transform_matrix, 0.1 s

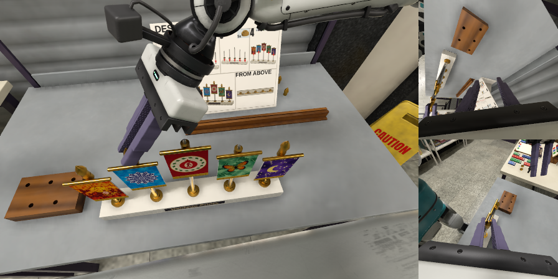R 335 93 261, -17 62 -77, 96 27 0, 17. L 462 411 263, 42 -53 -74, 78 62 0, 51. Base. Head -10 55. Camera 141 -12 547, 56 -10 -82, -17 -99 0
right matrix: -0.210 0.963 -0.170 0.335 0.741 0.270 0.615 0.093 0.638 0.003 -0.770 0.261; gripper: 0.017
left matrix: -0.463 0.783 0.416 0.462 0.579 0.622 -0.527 0.411 -0.671 -0.003 -0.741 0.263; gripper: 0.051
base: 0.000 0.000 0.000
head: -0.172 0.960

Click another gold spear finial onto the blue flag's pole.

right matrix: -0.205 0.963 -0.176 0.334 0.740 0.270 0.616 0.092 0.641 -0.004 -0.767 0.260; gripper: 0.001
left matrix: -0.463 0.783 0.416 0.462 0.579 0.623 -0.527 0.411 -0.671 -0.004 -0.741 0.263
